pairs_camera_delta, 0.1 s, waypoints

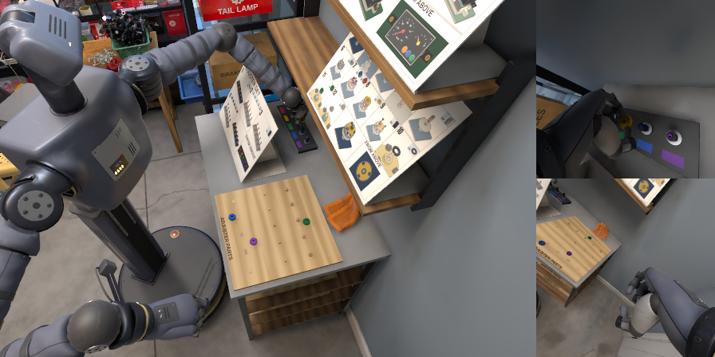R -172 294 690, 1 58 81, 93 -31 21, 11, tips 17 28 107, 17 66 108, 6 43 74, -10 40 66, -21 39 60. L 144 -249 1418, -3 61 79, -50 68 -54, 12, tips 18 -28 106, 18 -65 108, 6 -45 63, -10 -43 56, -22 -41 51. Base. Camera 1082, -1 -58 -81

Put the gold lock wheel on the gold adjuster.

R: position x=+1 y=+0 z=+1 grip=+1 thumb thumb_x=+0 thumb_y=+0 thumb_z=+0 index index_x=+0 index_y=+0 index_z=+0 middle middle_x=+0 middle_y=+0 middle_z=-1 ring ring_x=+0 ring_y=+0 ring_z=+0 little little_x=+0 little_y=+0 little_z=-1 | L: position x=-27 y=-63 z=+56 rotation rx=+1.8 ry=-6.5 rz=-12.0 grip=-12 thumb thumb_x=+0 thumb_y=-3 thumb_z=-2 index index_x=+1 index_y=+5 index_z=-2 middle middle_x=+0 middle_y=+0 middle_z=+1 ring ring_x=+0 ring_y=+0 ring_z=+1 little little_x=+1 little_y=+0 little_z=+1 | base forward=+0 left=+0 turn_left=+0.0
